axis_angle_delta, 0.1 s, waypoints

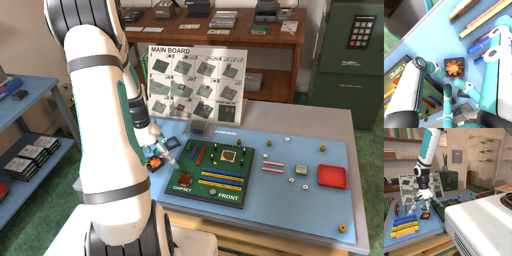R 485 212 79, 0 0 -100, 100 0 0, 24, tips 0 -20 133, 111 -36 131, 12 16 133, -12 16 133, -110 -35 132. Base. Camera -115 -197 792, 70 28 -65, 29 -95 -10

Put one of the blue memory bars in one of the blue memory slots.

position: 3.2 10.5 -0.2; rotation: -0.53 0.85 0.00 0.2; gripper: 2.5; thumb: 0.0 0.0 0.0; index: 0.2 -0.1 -0.2; middle: 0.0 0.0 0.0; ring: -0.1 0.1 0.0; little: -0.4 -0.1 -0.4
base: 0.0 0.0 0.0
